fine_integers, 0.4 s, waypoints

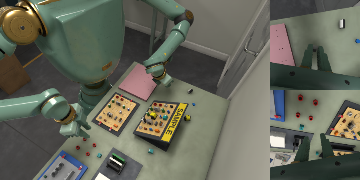R 305 -259 922, 26 23 -94, -67 74 0, 26. L 366 208 861, 17 48 -86, 97 -25 5, 12. Base. Camera 648 -369 1585, -41 47 -79, 74 67 1
30495,-25883,92245,-10060,26216,1756,2595,36616,20783,86053,-21841,-17232,-6422,1236,0,0,0

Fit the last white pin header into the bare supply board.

30501,-25891,92245,-10060,26217,1753,2595,33511,14480,86290,-23268,-21218,-2200,873,14,-12,0
